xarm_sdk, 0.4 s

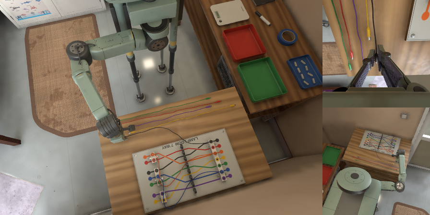R 629 -280 52, 1 3 -100, 100 -3 1, 7. Base. Camera 851 -136 1038, -31 8 -95, 26 96 0
arm.set_servo_cartesian([628.8, -279.9, 52.2, 179.7, -1.9, 88.3])
arm.set_gripper_position(52)
base.move(0.0, 0.0, 0.0)

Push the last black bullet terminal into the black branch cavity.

arm.set_servo_cartesian([613.3, -273.2, 146.1, 178.0, -17.1, 83.5])
arm.set_gripper_position(0)
